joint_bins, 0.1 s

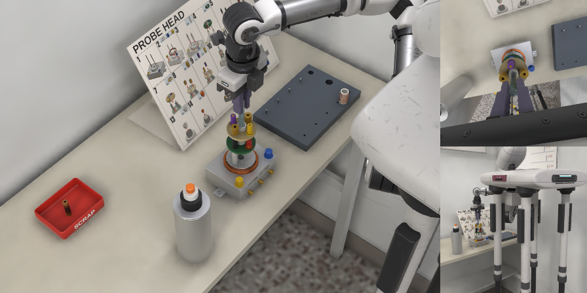R joints 61 111 -75 125 -65 90 61, 601 42 234, 0 0 -100, 11 -99 0, 13. Torso joints 687. Base. Camera -97 766 1258, 48 -45 -76, -70 -72 -1

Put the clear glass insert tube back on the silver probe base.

128 128 127 129 127 127 128 22 128 128 128 128
